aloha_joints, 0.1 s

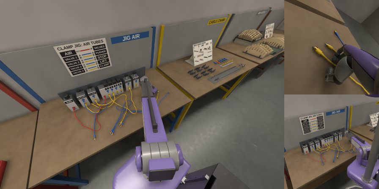R joints 37 77 226 -33 -85 113, 538 -498 -3, 10 -1 -100, -80 -60 -7, 9, tips 17 27 104, 18 66 104, 6 35 83, -8 31 75, -18 32 68. Torso joints 708. Base. Camera 16 118 838, 51 -45 -73, -66 -75 0
[0.651, 1.350, 0.226, -0.568, -1.482, 1.965, 0.09, 0.017, 0.027, 0.104, 0.018, 0.066, 0.104, 0.006, 0.035, 0.083, -0.008, 0.031, 0.075, -0.018, 0.032, 0.068, 0.708, 0.000, 0.000, 0.000]

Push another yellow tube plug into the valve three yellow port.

[0.652, 1.350, 0.227, -0.567, -1.483, 1.964, 0.14, 0.017, 0.026, 0.104, 0.017, 0.073, 0.107, 0.007, 0.036, 0.085, -0.009, 0.031, 0.077, -0.018, 0.032, 0.071, 0.708, 0.000, 0.000, 0.000]
